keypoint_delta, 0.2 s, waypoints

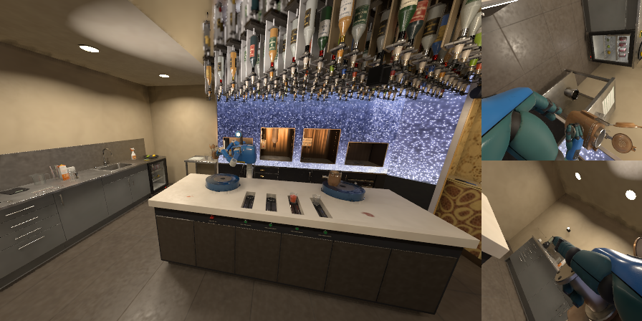R -451 653 2902, -54 81 -22, -68 -58 -45, 0, tips 70 93 79, 22 51 91, 5 44 88. L -386 457 2608, -17 -20 97, 41 -91 -11, 96, tips 15 12 123, 21 -106 124, 4 -106 125. Base. Camera 1786, 0 24 97, 100 -2 0

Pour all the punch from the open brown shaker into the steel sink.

R504497498497500504497500503t494503501i500498495m500499494 L503499499500500500499500500 B546500500
